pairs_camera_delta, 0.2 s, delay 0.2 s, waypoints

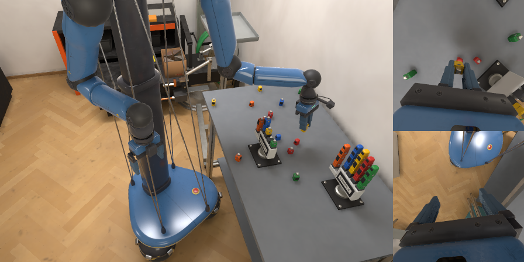R -169 109 981, -1 70 72, 73 -49 48, 94. L 473 -25 1216, 14 79 60, -75 48 -46, 23. Base. Camera 1770, 1 -70 -72

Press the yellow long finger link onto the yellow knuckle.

R: position x=+1 y=+0 z=+0 | L: position x=-80 y=-13 z=-71 rotation rx=-0.2 ry=+11.6 rz=+12.8 grip=-23 | base forward=+0 left=+0 turn_left=+0.0
